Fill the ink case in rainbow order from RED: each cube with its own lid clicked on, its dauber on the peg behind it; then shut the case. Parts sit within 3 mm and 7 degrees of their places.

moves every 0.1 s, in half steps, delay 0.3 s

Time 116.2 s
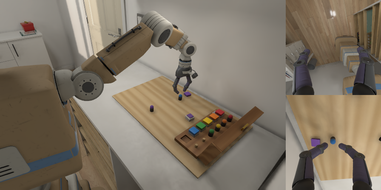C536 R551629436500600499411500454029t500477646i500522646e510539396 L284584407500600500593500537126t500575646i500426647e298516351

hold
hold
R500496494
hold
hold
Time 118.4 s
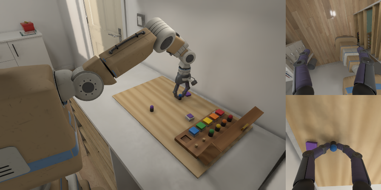C536 R551638436500600500412500452013t500485645i500515646e513544396 L284584407500600500593500538126t500575646i500426647e298516351

R509458414503476503500
R513470392503472503500
R515478380503468503500
R516484378503468503500
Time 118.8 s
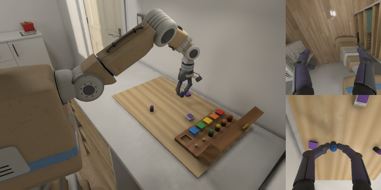C536 R552629428499600502418500443013t500485645i500515646e512536390 L284584407500600500593500538126t500575646i500426647e298516351

R515488380503468503500
R512490383501470504500
R513490387500472503500
R513492390500472503500
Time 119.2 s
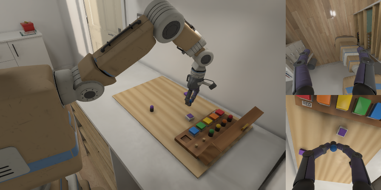C536 R556625403496600504433501425013t500485645i500515646e513527373 L284584407500600500593500538126t500575646i500426647e298516351

R512496399500474503500
R509498408500476503500
R504502414499476499500
R499504421496478493500
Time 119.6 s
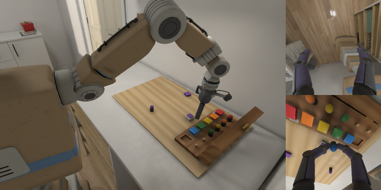C536 R559624379493600504451500413013t500485645i500515646e512524361 L284584407500600500593500538126t500575646i500426647e298516351

R495512445494482489500
R496516468496486487500
R497512486497492492500
R499502496
